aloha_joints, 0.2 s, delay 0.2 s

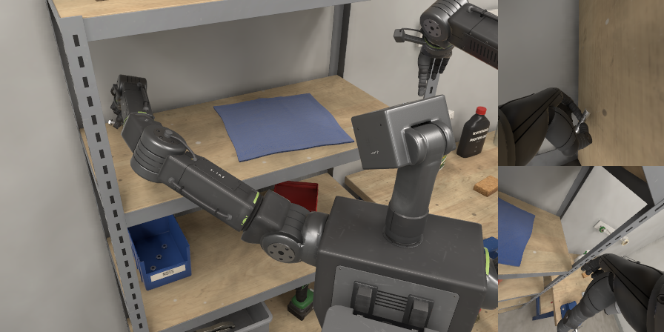R joints 162 9 -117 77 129 -81 56, 440 9 1587, 0 0 -100, 100 0 0, 81, tips 13 -10 103, 18 89 104, 3 90 105, -11 90 102, -24 88 86. L joints 9 116 -24 60 102 -46 -30, 359 802 1385, -18 56 -80, -97 -24 5, 1, tips 15 -28 90, 16 -46 92, 5 -38 53, -8 -35 48, -18 -35 43. Torso joints 929. Camera -602 44 2010, 78 29 -55, 34 -94 -1
[0.162, 2.030, -0.419, 1.050, 1.779, -0.810, -0.516, 0.02, 0.015, -0.028, 0.090, 0.016, -0.046, 0.092, 0.005, -0.038, 0.053, -0.008, -0.035, 0.048, -0.018, -0.035, 0.043, 2.827, 0.162, -2.047, 1.342, 2.246, -1.413, 0.976, 1.00, 0.013, -0.010, 0.103, 0.018, 0.089, 0.104, 0.003, 0.090, 0.105, -0.011, 0.090, 0.102, -0.024, 0.088, 0.086, 0.929]

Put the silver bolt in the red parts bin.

[0.159, 2.126, -0.380, 1.235, 1.835, -0.868, -0.367, 0.00, 0.015, -0.034, 0.088, 0.017, -0.039, 0.088, 0.005, -0.038, 0.053, -0.009, -0.036, 0.047, -0.018, -0.034, 0.043, 2.826, 0.163, -2.047, 1.342, 2.246, -1.412, 0.976, 1.00, 0.013, -0.010, 0.103, 0.018, 0.089, 0.104, 0.003, 0.090, 0.105, -0.011, 0.090, 0.102, -0.024, 0.088, 0.086, 0.929]
